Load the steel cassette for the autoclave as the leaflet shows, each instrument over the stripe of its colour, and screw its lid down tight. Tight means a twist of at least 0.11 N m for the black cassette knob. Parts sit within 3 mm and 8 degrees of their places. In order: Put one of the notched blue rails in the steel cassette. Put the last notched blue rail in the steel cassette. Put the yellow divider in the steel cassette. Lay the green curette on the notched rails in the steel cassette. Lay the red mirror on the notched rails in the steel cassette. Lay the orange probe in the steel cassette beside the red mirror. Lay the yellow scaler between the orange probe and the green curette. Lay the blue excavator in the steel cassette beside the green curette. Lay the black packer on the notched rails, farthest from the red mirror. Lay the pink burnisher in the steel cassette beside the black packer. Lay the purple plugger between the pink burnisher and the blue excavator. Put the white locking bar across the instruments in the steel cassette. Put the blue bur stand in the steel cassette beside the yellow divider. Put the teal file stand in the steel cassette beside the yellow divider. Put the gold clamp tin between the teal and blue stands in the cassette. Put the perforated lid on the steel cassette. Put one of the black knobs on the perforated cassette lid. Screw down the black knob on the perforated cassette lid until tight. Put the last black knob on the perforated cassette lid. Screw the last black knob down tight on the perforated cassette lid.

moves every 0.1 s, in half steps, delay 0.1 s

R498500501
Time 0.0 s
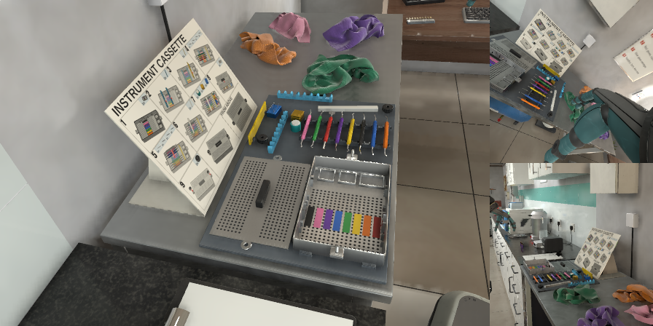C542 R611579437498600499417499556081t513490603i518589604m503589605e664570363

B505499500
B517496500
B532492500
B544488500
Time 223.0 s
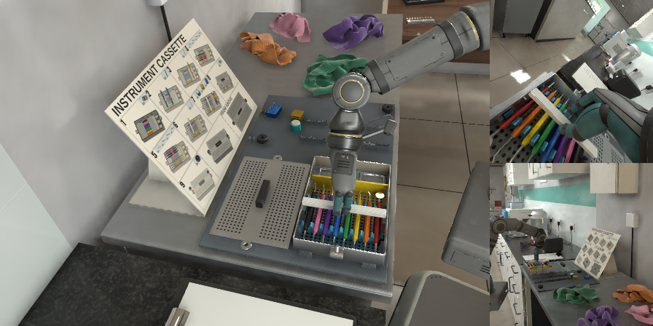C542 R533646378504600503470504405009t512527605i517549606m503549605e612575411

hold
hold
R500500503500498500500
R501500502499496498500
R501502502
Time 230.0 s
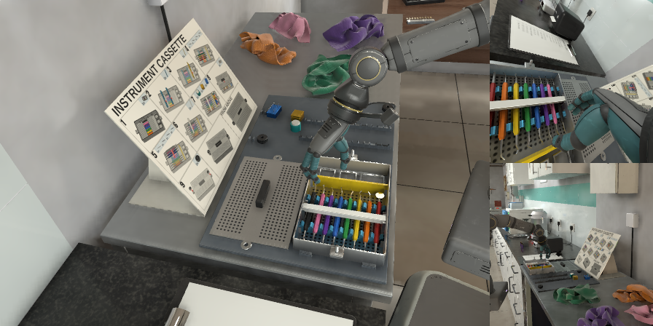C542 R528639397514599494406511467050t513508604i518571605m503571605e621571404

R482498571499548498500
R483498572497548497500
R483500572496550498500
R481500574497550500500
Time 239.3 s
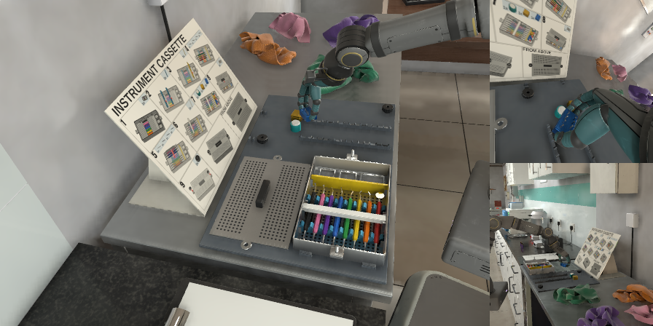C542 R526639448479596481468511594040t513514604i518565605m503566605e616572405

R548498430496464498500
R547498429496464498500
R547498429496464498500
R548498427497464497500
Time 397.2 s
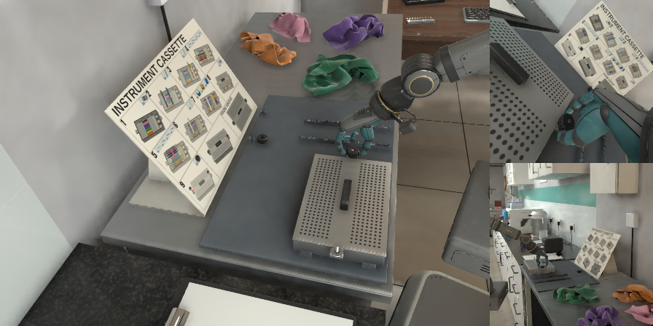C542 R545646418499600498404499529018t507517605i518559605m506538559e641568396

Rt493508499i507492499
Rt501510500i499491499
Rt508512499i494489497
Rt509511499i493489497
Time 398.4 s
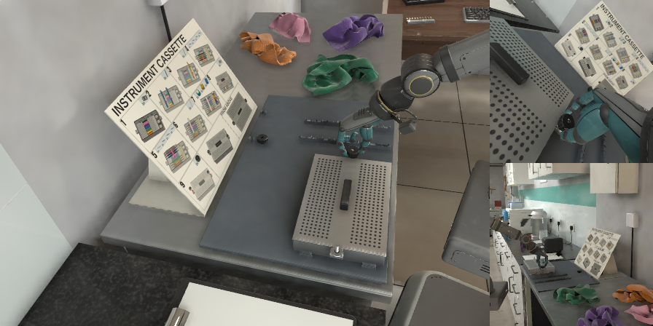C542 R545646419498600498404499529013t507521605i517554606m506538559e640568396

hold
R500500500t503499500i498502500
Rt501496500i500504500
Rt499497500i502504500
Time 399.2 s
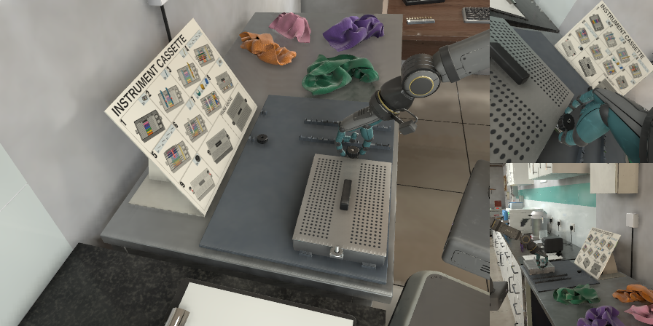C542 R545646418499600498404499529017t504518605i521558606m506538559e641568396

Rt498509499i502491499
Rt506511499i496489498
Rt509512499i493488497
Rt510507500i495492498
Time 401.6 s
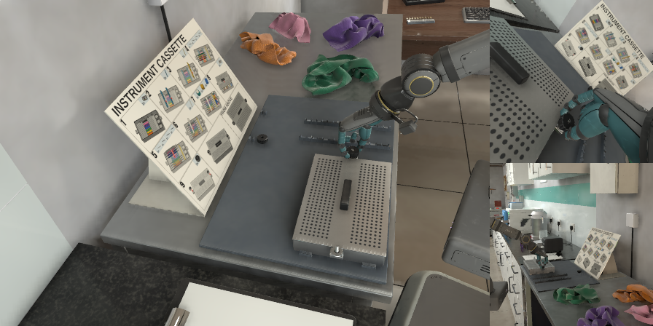C542 R545646418499600498404499529004t499527605i525549605m506538559e640568396

R498500501t510506500i495493498
Rt510507499i494493497
Rt511507498i494493497
Ri494493497
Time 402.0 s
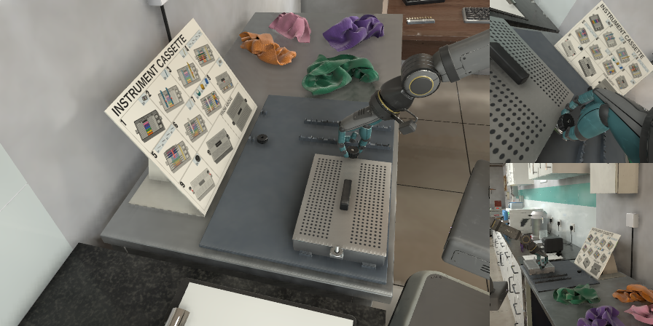C542 R545646419498600498404499529008t502524605i523551606m506538559e640568396

Rt511509498i494492497
Rt510510497i494492497
Rt510511497
Rt505500500i497501500
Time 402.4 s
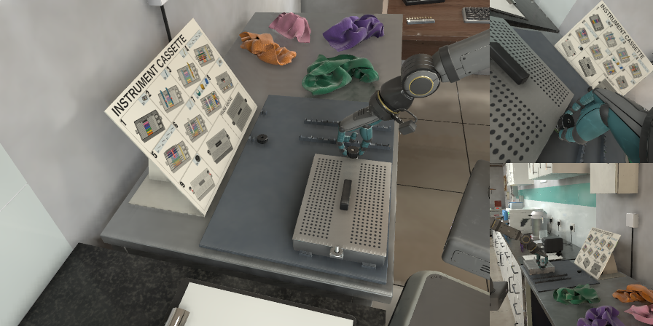C542 R545646418498600498404499529012t509521605i515554606m506538559e640568396

Rt502498500i499504500
Rt501496500i500505500
Rt498497499i502504499
Rt492499500i507501500
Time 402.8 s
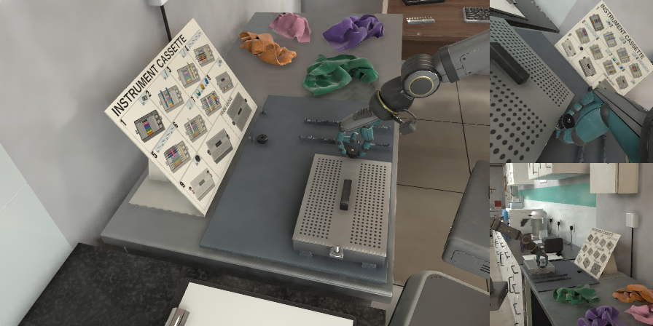C542 R545646418499600498404499529017t512518605i513558605m506538559e640568396

Rt487504500i512497500
Rt486507500i513493500
Rt492508500i508493500
Rt500510499i501491499
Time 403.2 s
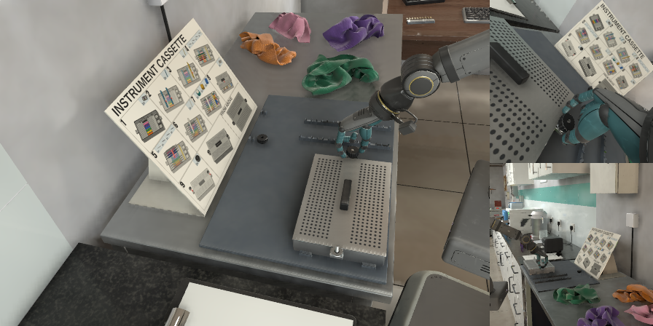C542 R545646418499600498404499529013t498521605i526555605m506538559e640568396

Rt507512499i495489498
Rt509511499i493489497
Rt510507500i495492498
Ri495493498
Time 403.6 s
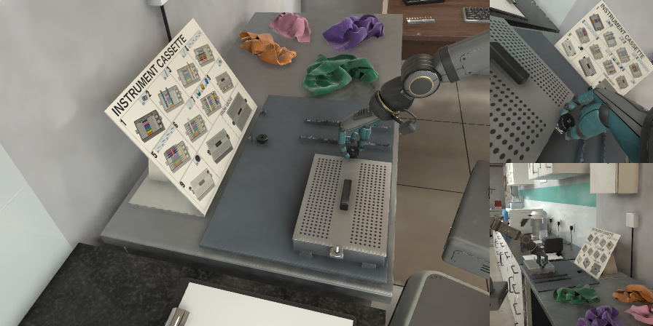C542 R545646418499600498404499529004t499527605i525549605m506538559e640568396

Rt510506499i494493497
Rt511507498
Rt511508498i493493496
Rt511509498
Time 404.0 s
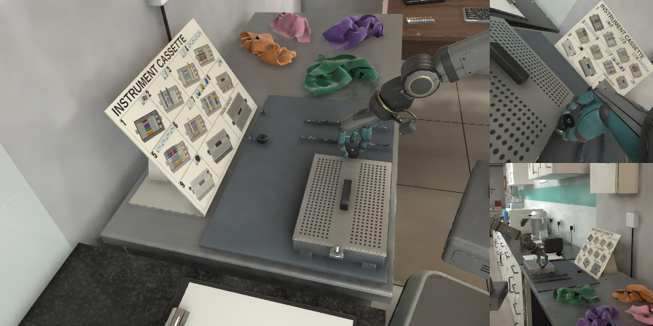C542 R545646418498600498404499529009t503523605i521551606m506538559e640568396

Rt511510498i494492497
Rt510511497
Rt509512497
Rt503499499i498502500
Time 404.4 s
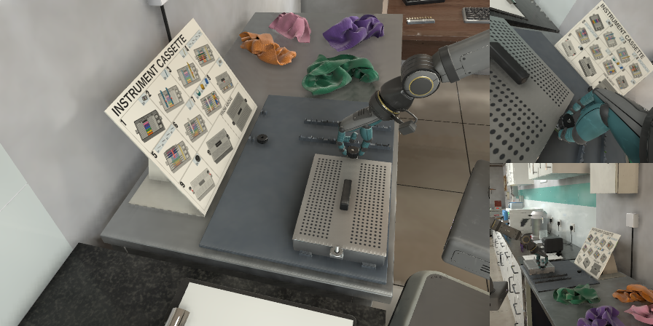C542 R545646418499600498404499529013t510520605i514554606m506538559e640568396

Rt502496500i499505500
Rt500497500i500505500
Rt495499500i505503500
Rt489502500i510498500
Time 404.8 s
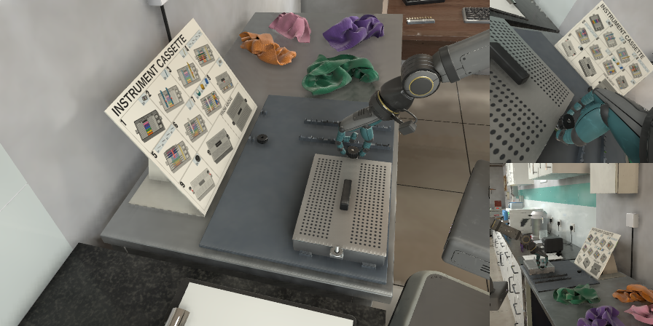C542 R545646418498600498404499529018t512517605i513559606m506538559e640568396

Rt486506500i514494500
Rt489508500i510492500
Rt497509499i504492499
Rt505511499i497490498
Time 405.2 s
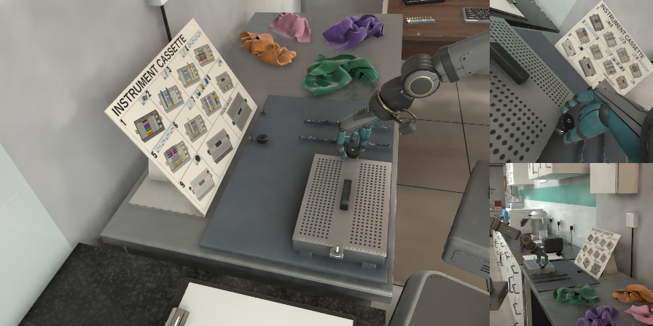C542 R545646418499600498404499529011t497522605i527553606m506538559e640568396

Rt509511499i494489497
Rt510507500i494492498
hold
Rt510507499i494493497
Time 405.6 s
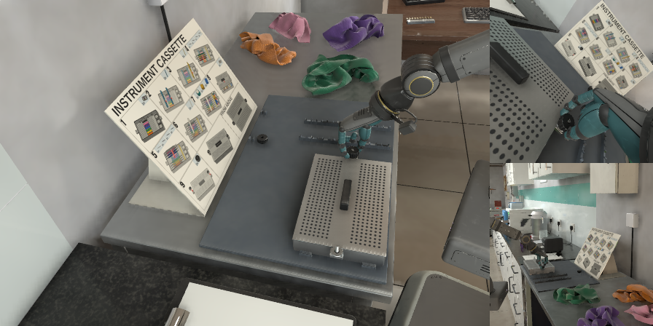C542 R545646419498600498404499529005t500526605i525549606m506538559e640568396

Rt510507499
Rt511508498i494493496
Rt511509498i494493497
Rt512510497i494492496
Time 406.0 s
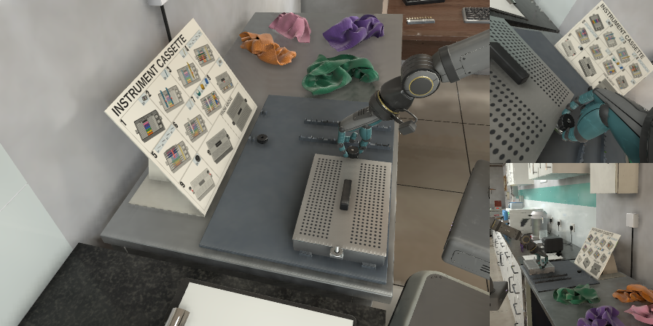C542 R545646418498600498404499529010t503523605i521552605m506538559e640568396

Ri495491497
Rt509512497i496490497
Rt505500500i497501500
Rt503498500i499504500
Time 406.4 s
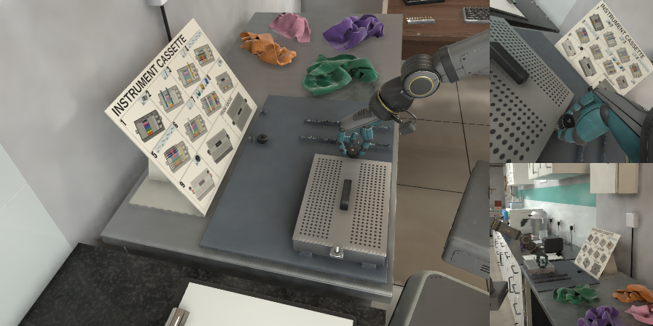C542 R545647418499600498404499529014t510520605i513555606m506538559e640568396

Rt501497500i500505500
Rt497498500i503503500
Rt491500500i508500500
Rt487504500i513496500
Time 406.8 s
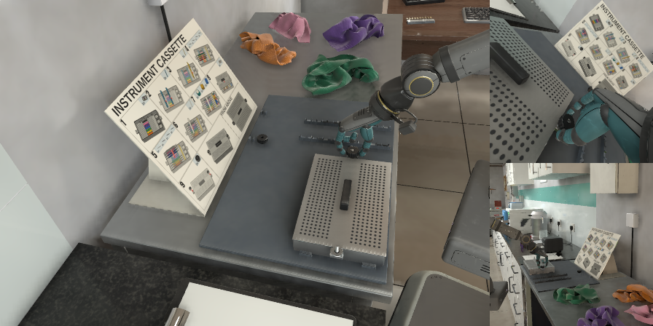C542 R545646418498600498404499529019t511517605i514559606m506538559e640568396

Rt487507499i513493499
Rt493508499i507492499
Rt501510500i499491499
Rt508511500i494489498
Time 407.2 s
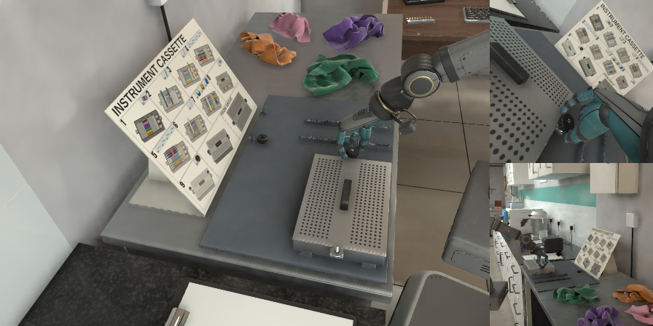C542 R545646418499600498404499529008t497524605i528552605m506538559e640568396

Rt509511499i493489497
Rt510507500i495492498
Rt510507499i495493497
Rt510507499i494493497
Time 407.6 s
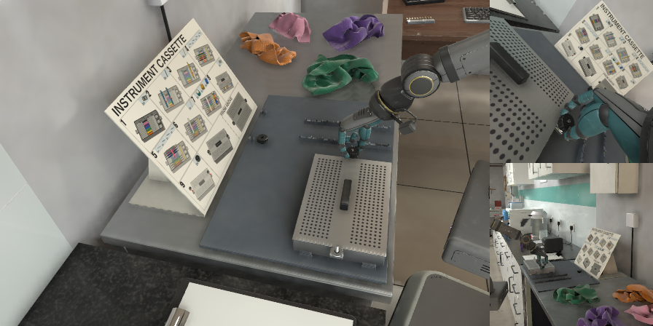C542 R545646419498600498404499529005t500526605i525549605m506538559e640568396

Rt511507498i493493496
Rt511508498i493493497
Rt512509498i494492497
Rt511511497i495491497
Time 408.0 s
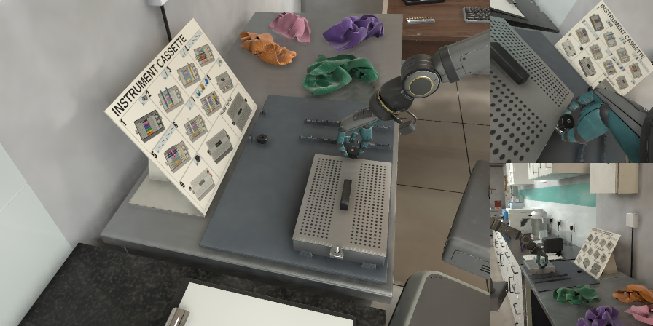C542 R545646418498600498404499529011t504522605i519553605m506538559e640568396

Rt510512497
Ri498490497
Rt503499500i498502500
Rt502497500i499505500
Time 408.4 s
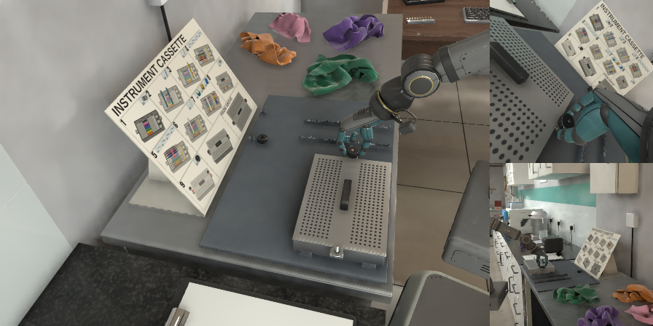C542 R545646419498600498404499529014t511520605i513555606m506538559e640568396

Rt499497500i501504500
Rt494499500i506502500
Rt489503500i512498500
Rt486507500i513494500
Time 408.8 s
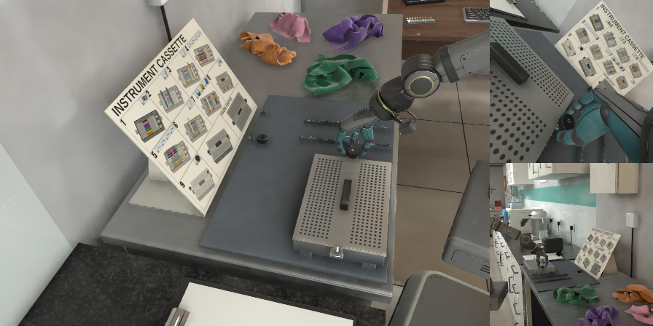C542 R545646418499600498404499529019t508517605i516559606m506538559e640568396

Rt490508499i509493499
Rt498509500i502491499
Rt506511500i496490498
Rt509512499i493489497
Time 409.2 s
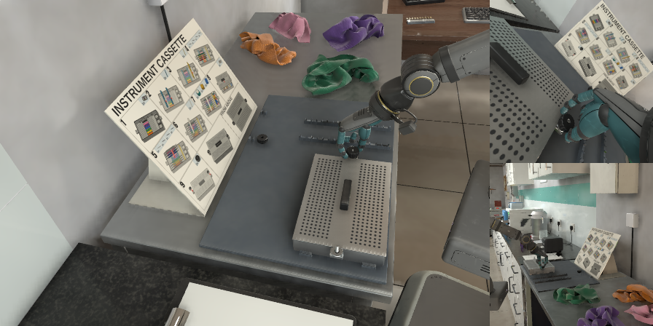C542 R545646418499600498404499529007t497525605i527550605m506538559e640568396

Rt510508500i494492498
Rt510507499
Rt510507499i495492497
Rt511508498
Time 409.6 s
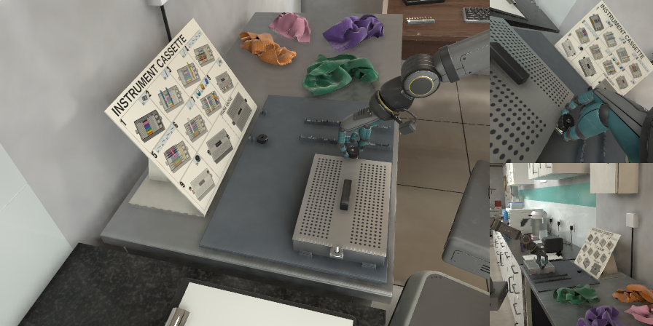C542 R545646418498600498404499529007t500525605i524551606m506538559e640568396

Rt511508498i494492496
Rt512509498i494492497
Rt512510498i494492497
Rt511511497i495490497
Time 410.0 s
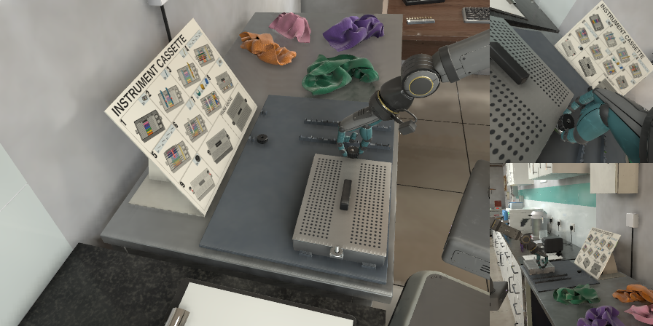C542 R545646419498600498404499529012t505521605i518554606m506538559e640568396

Ri497490497
Rt503500499i497501499
Rt501497500i499504500
Rt500496500i500504500
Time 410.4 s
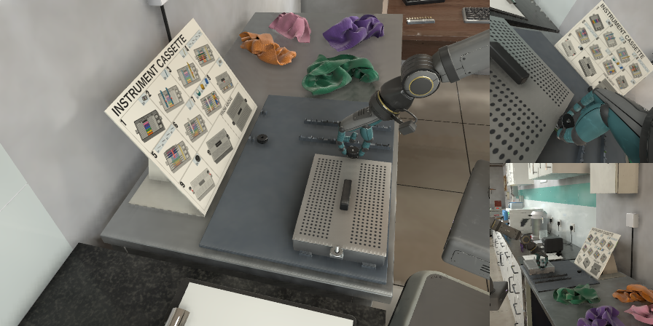C542 R545647419498600498404499529015t511519605i513556605m506538559e640568396

Rt497498500i505503500
Rt491501500i510499500
Rt486505500i513495500
Rt487507500i511493500
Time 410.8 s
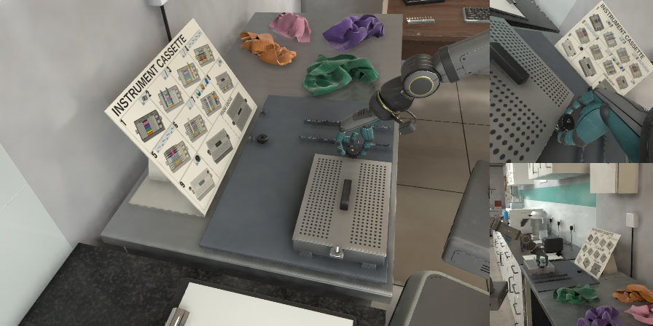C542 R545646418499600498404499529018t506517605i520558606m506538559e640568396

Rt494509499i505492499
Rt503511499i498491498
Rt509512499i494489497
Rt511508500
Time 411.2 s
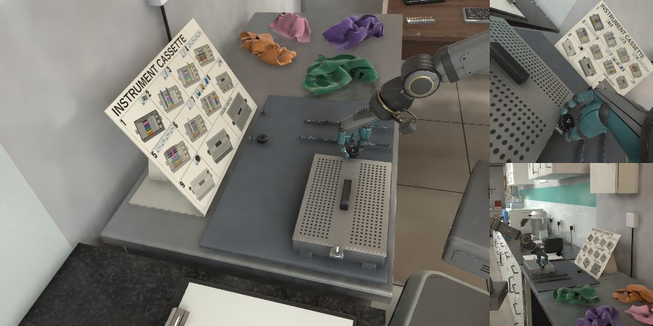C542 R545646418499600498404499529005t498526604i526549605m506538559e640568396

Rt510506500i495493498
Rt510506500i494493498
Rt510507499i494493497
Rt511507498i494493496
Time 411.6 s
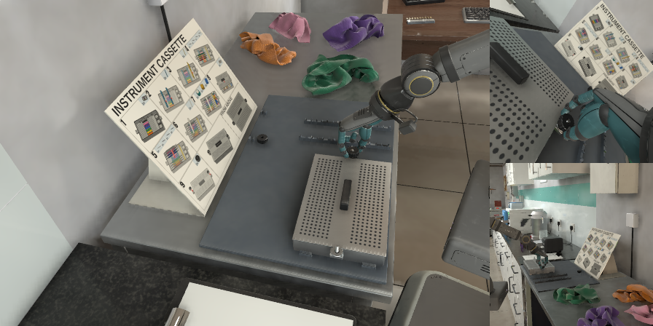C542 R545646419498600498404499529007t501525605i523551606m506538559e640568396

Rt511508498i494492497
Rt511509498i494492497
Rt511510497i495491497
Rt510510497i496491497
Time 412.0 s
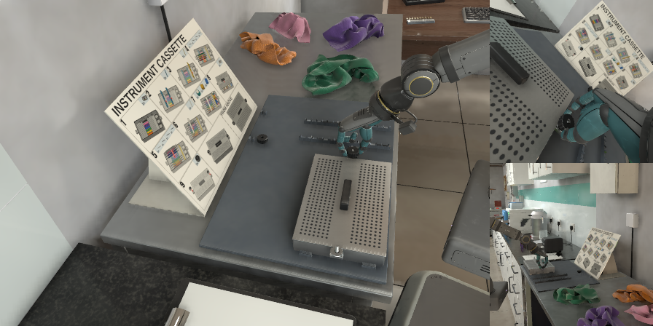C542 R545646418498600498404499529011t506522605i517553606m506538559e640568396

Rt506499500i496501500
Rt505497500i498504500
Rt505496500i499505500
Rt501497500i502504500
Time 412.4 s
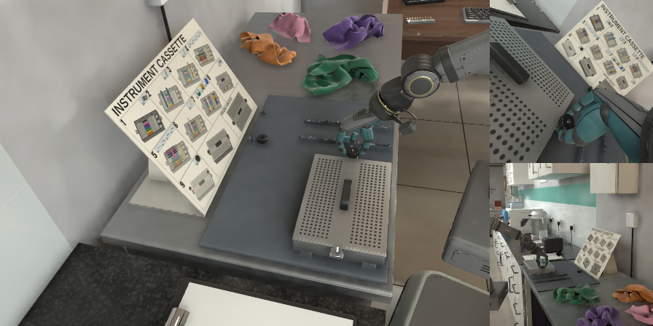C542 R545646418498600498404499529016t510519605i513557606m506538559e640568396

Rt494500500i507501500
Rt487504500i512497500
Rt486507500i513493500
Rt492508500i508492500
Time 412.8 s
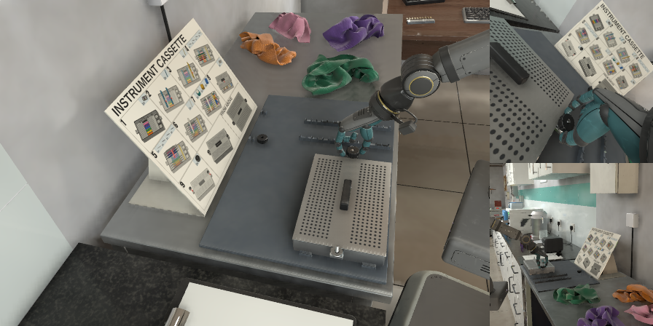C542 R545646418499600498404499529016t502519605i522557606m506538559e640568396

Rt500509500i501491499
Rt507511499i495489497
Rt509512499i493489497
Rt510507500i494492498
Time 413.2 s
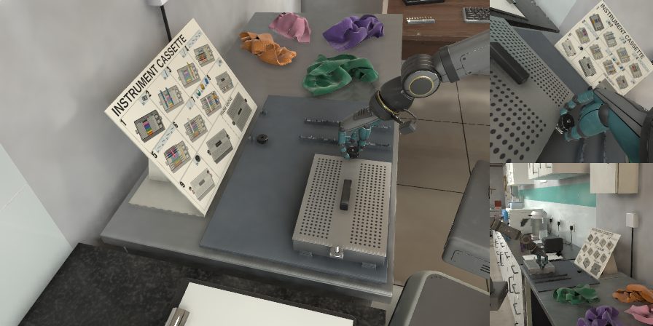C542 R545646418499600498404499529004t498526605i526549605m506538559e640568396

Rt510506500
R500500503t511506499i494493497
Rt512507498i494493496
Rt513507498i493493496
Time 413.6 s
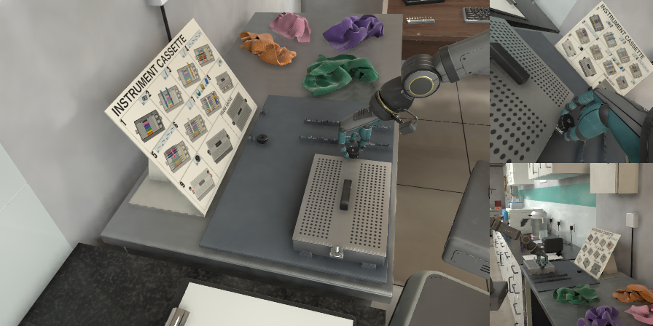C542 R545646418498600498404499529007t499525604i523551606m506538559e640568396

Rt513507498i494492496
Rt514508499i495492497
Rt514508499i496491497
Ri497491497
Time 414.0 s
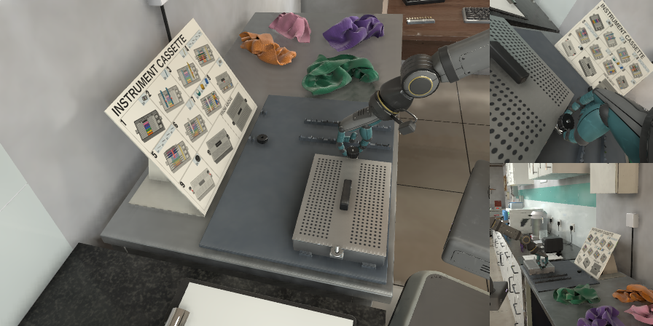C542 R545647419498600498404499529009t502524603i517553605m506538559e640568396

Rt510496501i496503500
Rt510493501i498506500
Rt509493501
Rt499497500i505503500
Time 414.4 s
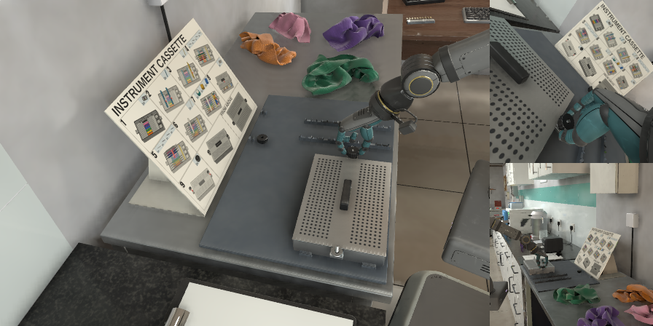C542 R545646418498600498404499529016t510519605i513557605m506538559e640568396

Rt490502500i510498500
Rt486506500i514494500
Rt489508500i510493500
Rt496509500i504492499
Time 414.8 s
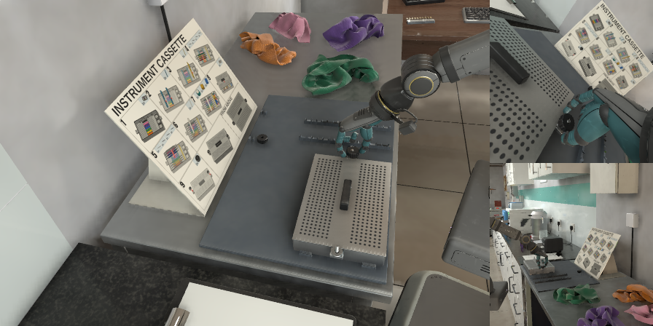C542 R545646418499600498404499529014t500520605i525556606m506538559e640568396

Rt505511499i497490498
Rt509512499i494489497
Rt510507500
R498500501t510506500i495492498
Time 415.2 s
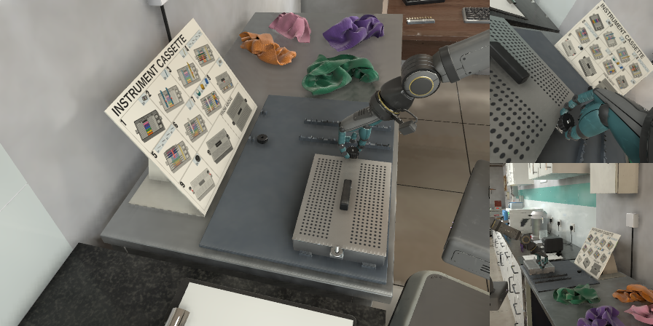C542 R545647419498600498404499529004t499527604i526549605m506538559e640568396

Ri494493497
Rt511506499i493493497
Rt512506499i493493497
Rt514507498i494493497
Rt515507498i494492497
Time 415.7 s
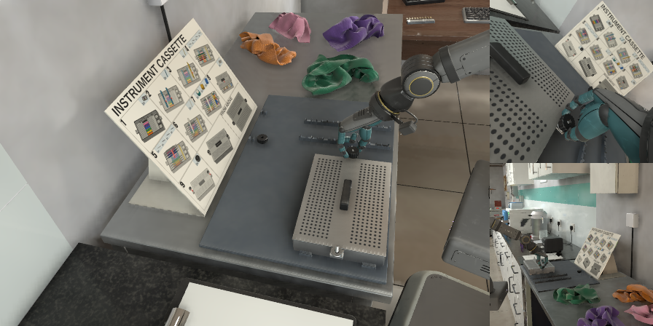C542 R545647418498600498404499529006t499526604i522551605m506538559e640568396

Rt515508498i495492497
Ri496491497
Rt511507499i498492497
Rt510501501i498498499
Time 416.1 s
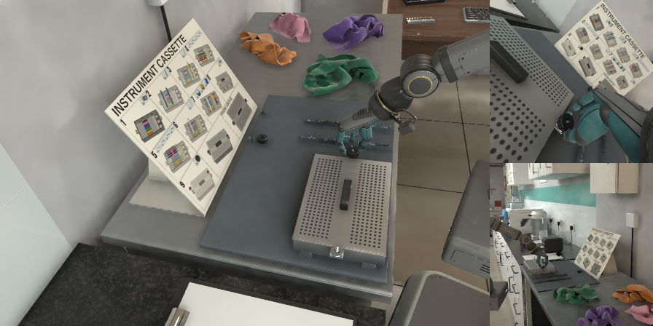C542 R545647419498600498404499529008t502525603i515553605m506538559e640568396

Rt510494501i498505500
Rt511492501i499506500
hold
Rt504497500
